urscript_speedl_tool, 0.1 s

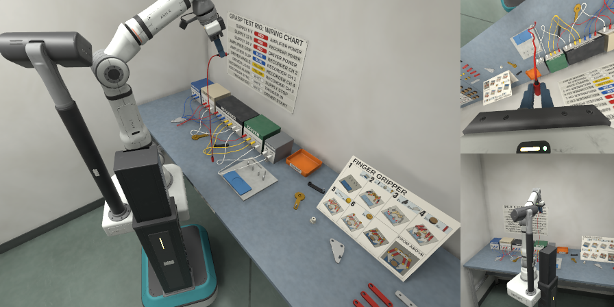R -30 370 955, 34 94 8, -25 1 97, 13. Base. Camera 1015, 0 68 73, 100 -1 0

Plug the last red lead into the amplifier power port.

speedl(in_tool([0.045, 0.125, -0.014, 0.00, 0.00, 0.00]), a=5)
rq_move(255)
set_base([0.000, 0.000, 0.00])
